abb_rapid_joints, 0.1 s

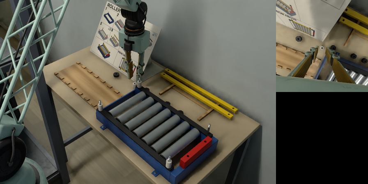R joints -14 38 106 -1 37 0, 753 183 81, -1 -1 -100, 26 -97 1, 36. Torso joints 55. Camera -42 -694 990, 52 55 -65, 73 -68 0
MoveAbsJ [-14.5,37.7,105.6,-0.9,37.4,0.2], vmax, fine, tool0;
g_MoveTo 35.8;
Set_torso [54.7];

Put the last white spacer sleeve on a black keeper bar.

MoveAbsJ [-14.2,38.1,106.4,-0.1,35.4,-0.7], vmax, fine, tool0;
